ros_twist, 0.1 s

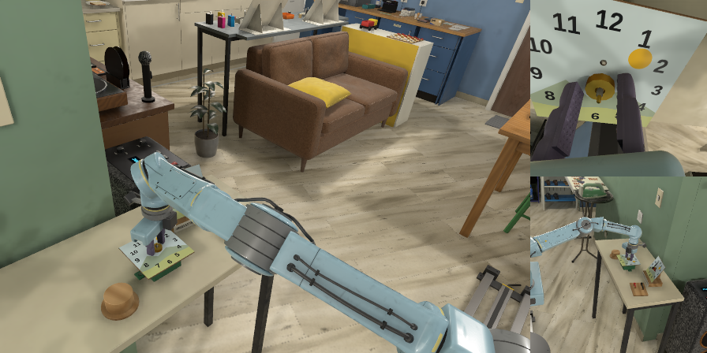R 759 118 70, 0 -1 -100, 40 -92 1, 33. Base. Camera 156 480 729, 53 -65 -55, -73 -68 10

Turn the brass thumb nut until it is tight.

twist: {linear: {x: 0.020, y: 0.022, z: 0.000}, angular: {x: 0.00, y: -0.01, z: 2.04}}
gripper: {position: 0.033}
cmd_vel: {linear: {x: 0.000, y: 0.000}, angular: {z: 0.00}}
